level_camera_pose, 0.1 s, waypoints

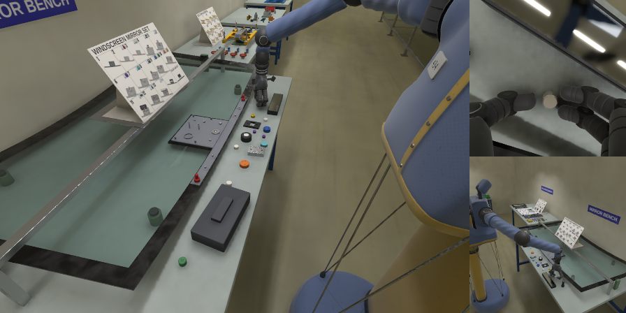R 142 695 1340, 0 100 0, 19 0 -98, 31, tips 0 -28 158, 15 26 160, -15 26 161. Base. Camera 701, 0 63 78, 100 0 0
R536674585500600500519500402031t500500500i500500500m500500500 B500500500

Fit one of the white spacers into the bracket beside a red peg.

R536674585500600500521500402029t500502500i500498500m500498499
